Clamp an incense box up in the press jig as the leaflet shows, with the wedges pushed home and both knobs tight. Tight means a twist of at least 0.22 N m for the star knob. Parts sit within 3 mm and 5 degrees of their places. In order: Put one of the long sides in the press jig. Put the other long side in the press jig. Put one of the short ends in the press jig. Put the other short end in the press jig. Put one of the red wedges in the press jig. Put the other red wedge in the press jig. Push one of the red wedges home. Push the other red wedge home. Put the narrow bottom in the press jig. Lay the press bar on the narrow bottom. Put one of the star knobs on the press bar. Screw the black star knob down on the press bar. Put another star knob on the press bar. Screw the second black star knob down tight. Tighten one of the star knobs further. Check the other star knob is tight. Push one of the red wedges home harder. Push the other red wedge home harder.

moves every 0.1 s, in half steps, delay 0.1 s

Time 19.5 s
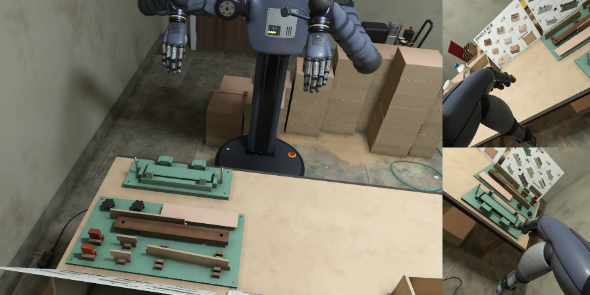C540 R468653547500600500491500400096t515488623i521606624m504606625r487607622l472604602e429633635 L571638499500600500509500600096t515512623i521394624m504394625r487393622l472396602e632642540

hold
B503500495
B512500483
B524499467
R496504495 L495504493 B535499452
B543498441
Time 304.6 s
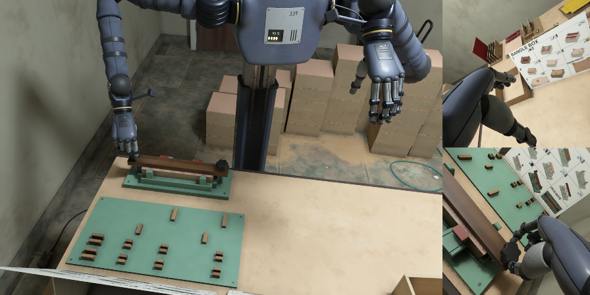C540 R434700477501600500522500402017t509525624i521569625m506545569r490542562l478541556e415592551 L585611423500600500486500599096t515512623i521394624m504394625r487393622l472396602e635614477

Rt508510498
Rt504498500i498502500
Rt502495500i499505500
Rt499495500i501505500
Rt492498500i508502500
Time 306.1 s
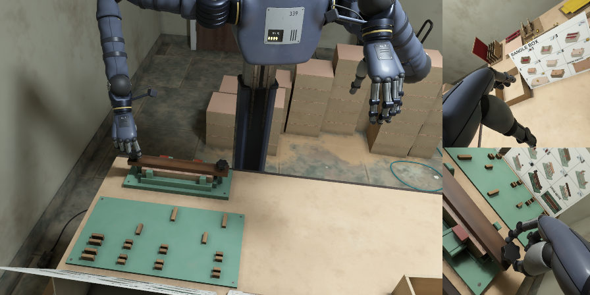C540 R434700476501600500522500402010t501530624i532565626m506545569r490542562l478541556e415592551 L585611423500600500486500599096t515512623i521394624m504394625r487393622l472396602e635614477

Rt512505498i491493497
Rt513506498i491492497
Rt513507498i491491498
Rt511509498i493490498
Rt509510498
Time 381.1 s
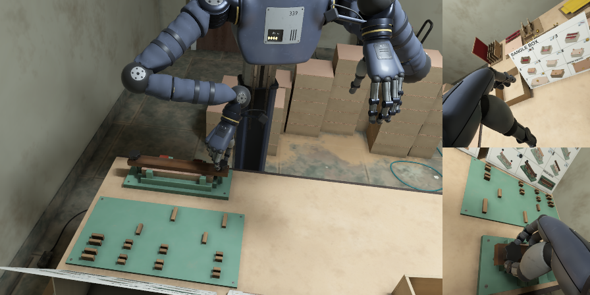C540 R507701467500600501444501417018t515523624i515568625m507545563r490543556l478542551e444635485 L585611423500600500486500599096t515512623i521394624m504394625r487393622l472396602e635614477

R502498496498508499500
R502500496500510500500
R502500496500508500500
R502498496500508500500
R501498498500508500500
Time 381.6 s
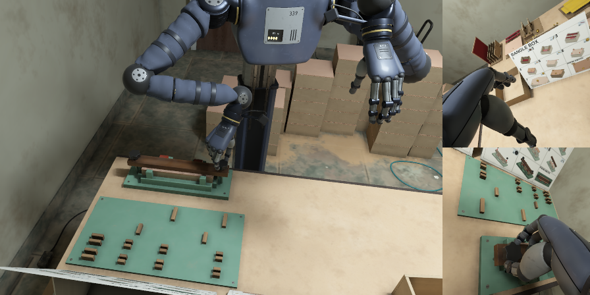C540 R507701467500600501439501421018t515523624i515568625m507545563r490543556l478542551e444636484 L585611423500600500486500599096t515512623i521394624m504394625r487393622l472396602e635614477

R502498496500508500500
R502498496500508500500
R502498496498510499500
R502500496498510499500t505527491
R502500496499508502500
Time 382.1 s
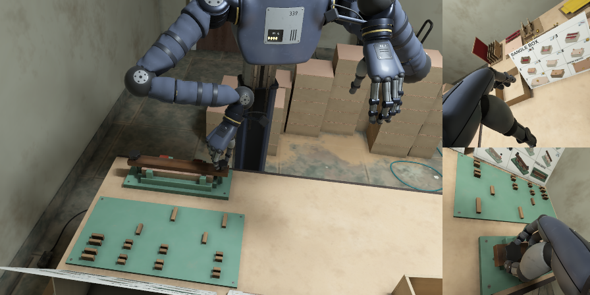C540 R507701467500600500433501425018t515523624i515568625m507545563r490543556l478542551e446637484 L585611423500600500486500599096t515512623i521394624m504394625r487393622l472396602e635614477

R502498496499508502500
R502498496500508500500
R500500496500508500500
R500498496500510500500
R499498497500510500500
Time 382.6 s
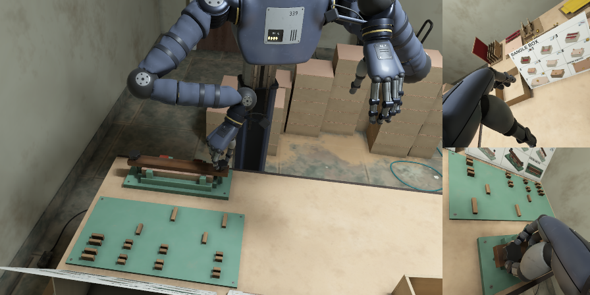C540 R507701467500600500428500430018t514524624i515568625m507545563r490543556l478542551e447639484 L585611423500600500486500599096t515512623i521394624m504394625r487393622l472396602e635614477

R499500497500508500500
R499498497498508499500
R499498497498510499500
R500500496500510500500
R500500496500508500500
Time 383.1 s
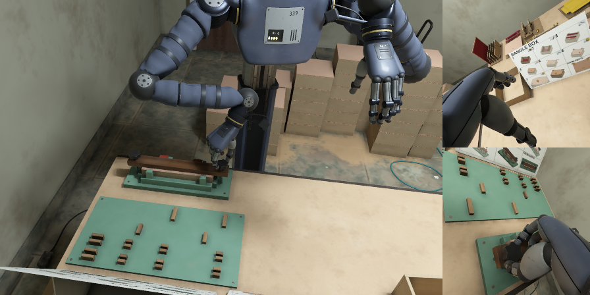C540 R507701467500600500423500436018t514524624i515568625m507545563r490543556l478542551e448640484 L585611423500600500486500599096t515512623i521394624m504394625r487393622l472396602e635614477

R499500497500508500500
R499500497500508500500e508496490
R499500497500510500500
R500498496500510500500e509492489
R499498497500508500500e508488486
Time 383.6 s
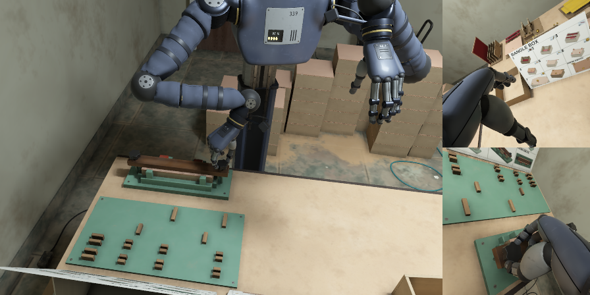C540 R507701467500600500418500442018t514524624i515568625m507545563r490543556l478542551e450640483 L585611423500600500486500599096t515512623i521394624m504394625r487393622l472396602e635614477

R499498497500508500500
R500498496500508500500e506490489
R500500496500510500500
R499500497500510500500e509490489
R499500497500508500500
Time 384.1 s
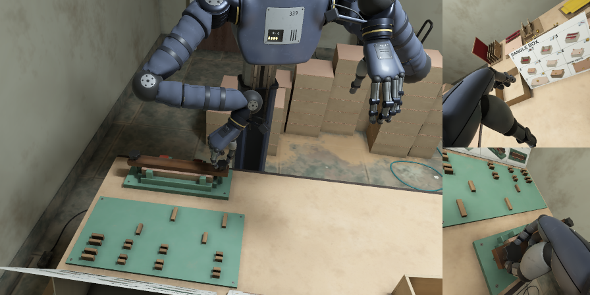C540 R507701467500600500414500448018t514524624i515568625m507545563r490543556l478542551e451638480 L585611423500600500486500599096t515512623i521394624m504394625r487393622l472396602e635614477

R500500496500508500500e506492489
R499500497500510500500
R499500497500510500500e507492492
R499500497500508500500
R499500497500508500500e505494491
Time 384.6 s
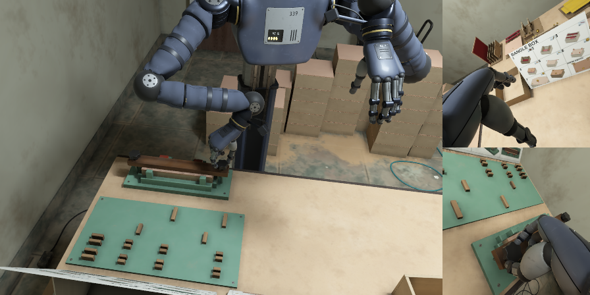C540 R507701467500600500411500455018t514524624i515568625m507545563r490543556l478542551e453637478 L585611423500600500486500599096t515512623i521394624m504394625r487393622l472396602e635614477

R499500497500510500500
R500500496500510500500e506494494
R499500497500508500500
R499500497500508500500e504494493
R499500497500510500500
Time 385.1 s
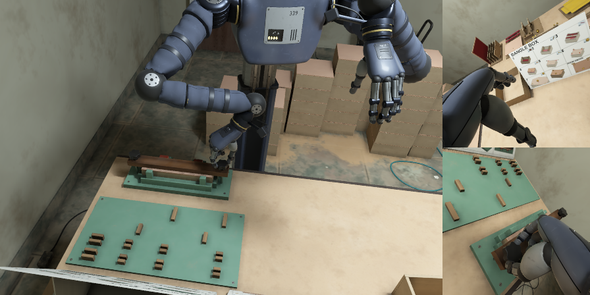C540 R507701467500600500408500462018t514524624i515568625m507545563r490543556l478542551e454636477 L585611423500600500486500599096t515512623i521394624m504394625r487393622l472396602e635614477

R499500497500510500500e503494495
R499500497500508500500
R499498497500508500500
R499498497500510500500e503494495
R496500498500508500500
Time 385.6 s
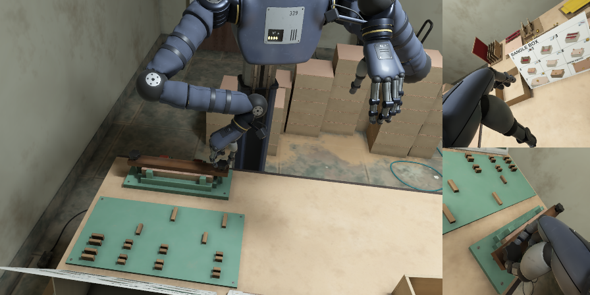C540 R507701467500600500405500469018t514524624i515569625m507545563r490543556l478542551e455635475 L585611423500600500486500599096t515512623i521394624m504394625r487393622l472396602e635614477

R497500496500506500500
hold
hold
hold
R500500500500500500500
hold
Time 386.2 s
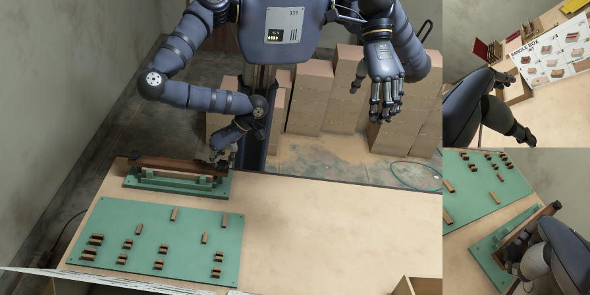C540 R507701467500600500404500472018t514524624i515568625m507545563r490543556l478542551e456634475 L585611423500600500486500599096t515512623i521394624m504394625r487393622l472396602e635614477

hold
hold
R500500500500500500500
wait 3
Rt505519495i502484496
Rt502506499i501495499
Rt500499500i500501500
Rt500498500i500502500
Rt500497500i500503500
Rt501496500i500504500m500500501
Rt501491500i500508500m500499505r500499502l500498504
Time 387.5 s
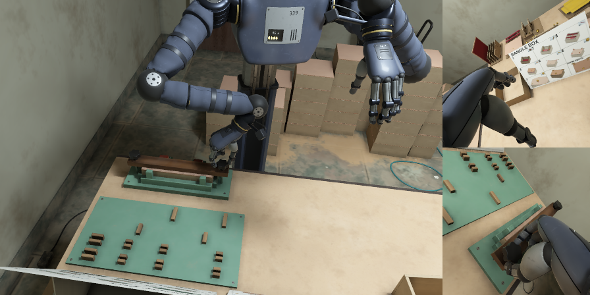C540 R507701467500600500404500472022t514521624i514571625m507545563r490543556l478542551e456634475 L585611423500600500486500599096t515512623i521394624m504394625r487393622l472396602e635614477

Rt501493500m500500506r500498506l500499503
Rt500496500m500500506r500498504l501498506
Rm500500506r500498506l501499504
R500500500500498500500m500499505r500499505l501499504
R498500499500486500500
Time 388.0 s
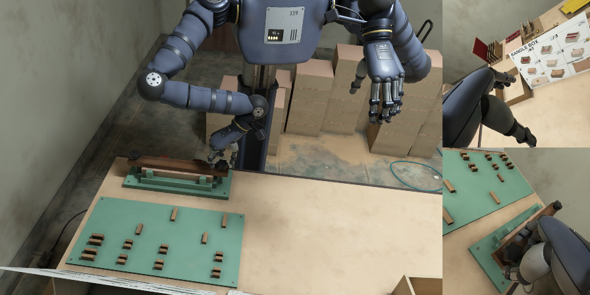C540 R507701467500600500404500472033t515514624i514579625m507544570r490541561l479539557e456635475 L585611423500600500486500599096t515512623i521394624m504394625r487393622l472396602e635614477

R499498497500470500500l500500502
R499498497500450500500r500500501
R500500500500432500500m500500501r500500501e475466500
R500500500500416500500
R499500502500404500500e449446513
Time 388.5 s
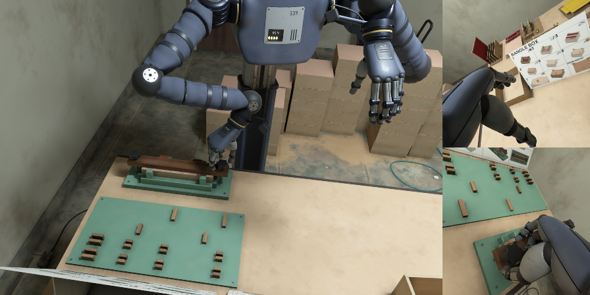C540 R507701467500600500420500440032t515514624i514579625m507543574r490540566l479539560e452630475 L585611423500600500486500599096t515512623i521394624m504394625r487393622l472396602e635614477

R499498502500400500500
R499498502501400498500e421452552
R500500500499400497500e411464579
R500500500499400497500e415466588
R499498502499402497500
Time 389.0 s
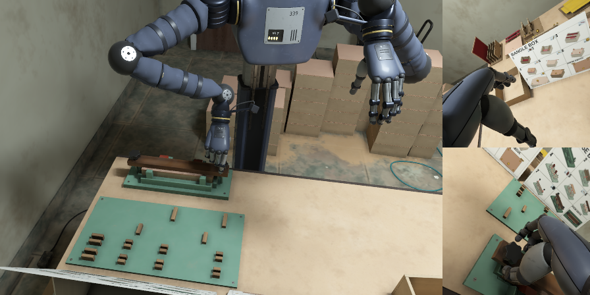C540 R507701467499600501500501400032t515514624i514579625m507543574r490540566l479539560e435617486 L585611423500600500486500599096t515512623i521394624m504394625r487393622l472396602e635614477

R498498499499410497500e451466564
R499498497501426498500
R501498498501444498500e484484525
R502500496499464497500
R499502497499480497500
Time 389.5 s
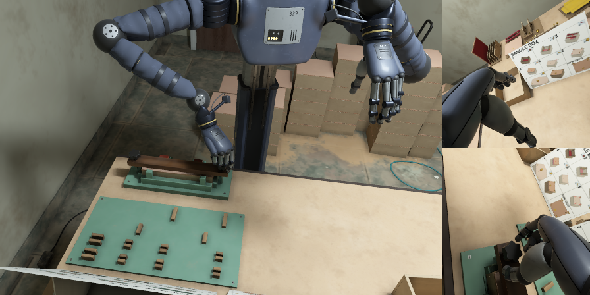C540 R507701467499600500569501428032t515514624i514579625m507543574r490540566l479539560e424610499 L585611423500600500486500599096t515512623i521394624m504394625r487393622l472396602e635614477

hold
R501498498500498500500
hold
R500500500
Rt500505500i500495500
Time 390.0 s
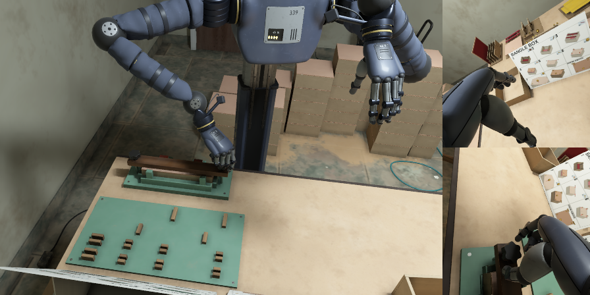C540 R508701467500600500576500435032t515514624i514579625m507543574r490540566l479539560e424609500 L585611423500600500486500599096t515512623i521394624m504394625r487393622l472396602e635614477

R501500503
Rt500505500i500495500
R502500501t500504500i500495500
Rt500504500i500495500
Rt500504500i500495500
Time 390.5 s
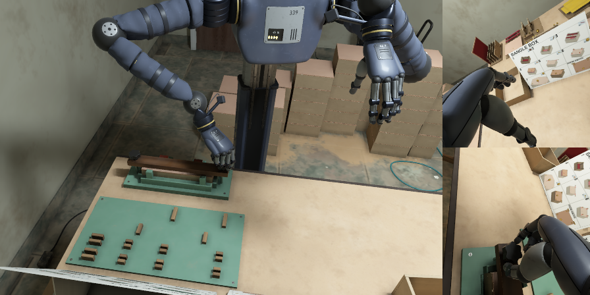C540 R508701467500600500576500435023t515520624i515573625m507543574r490540566l479539560e424609500 L585611423500600500486500599096t515512623i521394624m504394625r487393622l472396602e635614477

Rt500504500i500495500
Rt500499500i500495500
Rt500506499i501494499m500500499
Rt501515497i502485496m500500497r500500497l500500498
Rt502525493i504476492l501500497
Rt503526492i504476491m500500497r500500497
Rt502527492i504475491m500500497r500500497l501501497
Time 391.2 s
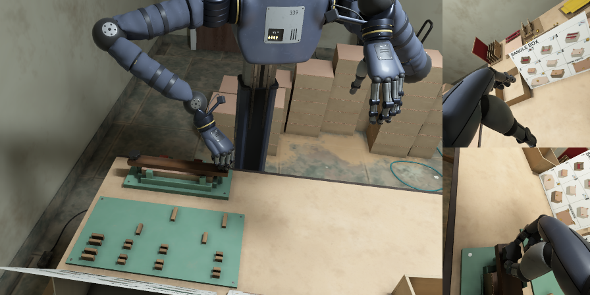C540 R508701467500600500576500435018t515523624i515568625m507543572r490540563l479539557e424609499 L585611423500600500486500599096t515512623i521394624m504394625r487393622l472396602e635614477

Rm500500497r500500497
Rt502526492m500500497l500500498
Rm500500497r500500497l500500498
hold
Rt503526492m500500497r500501497l500501498
R500498500500504500500
R500498500500510500500m500500497l500501498
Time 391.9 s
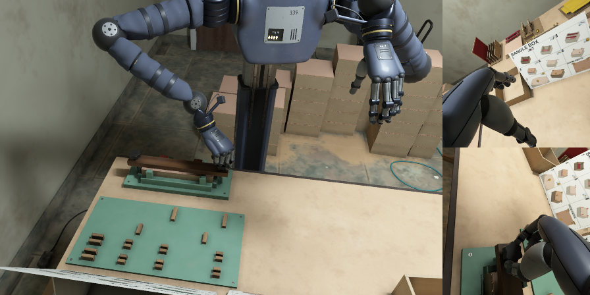C540 R508701467500600500576500435017t515523624i515568625m507544566r490540559l479540553e424609499 L585611423500600500486500599096t515512623i521394624m504394625r487393622l472396602e635614477

R499498502500512500500
R499498502500512500500m500501498r500501499
R500498500500510500500
R500498500500510500500
R500498500500512500500t506526492r499501499l500501499
